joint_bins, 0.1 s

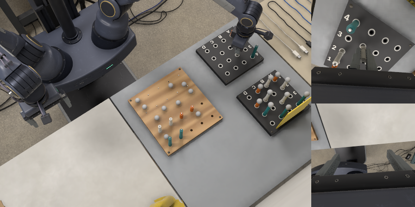R joints -11 4 4 94 -20 87 16, 385 -224 1060, 0 0 -100, 0 -100 0, 110. L joints 26 33 -11 72 -12 65 -5, 470 515 863, 0 0 -100, 43 -90 0, 11. Torso joints 430. Base. Camera 939 -141 2063, -36 19 -92, 56 83 -5

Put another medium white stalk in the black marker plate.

128 128 128 128 128 128 128 255 128 129 128 129 128 126 128 0 128 128 128 128
